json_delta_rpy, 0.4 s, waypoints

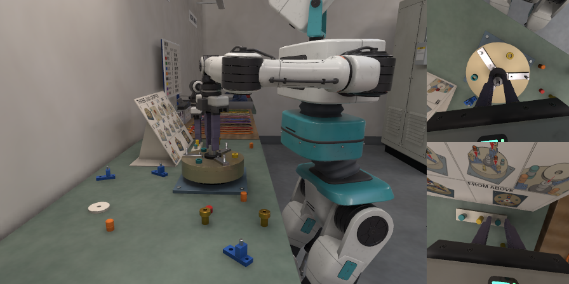R 394 -509 853, 0 0 -100, -22 -98 0, 38. L 386 -46 944, 0 0 -100, -40 92 0, 25. Base. Camera 509 881 1192, -13 -96 -24, -99 14 -1

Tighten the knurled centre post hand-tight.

{"right": {"position": {"x": -0.1, "y": -0.1, "z": 0.1}, "grip": 0.00}, "left": {"position": {"x": 0.2, "y": 0.3, "z": -0.1}, "rotation": {"roll": 0.0, "pitch": 0.0, "yaw": 0.5}, "grip": 0.31}}
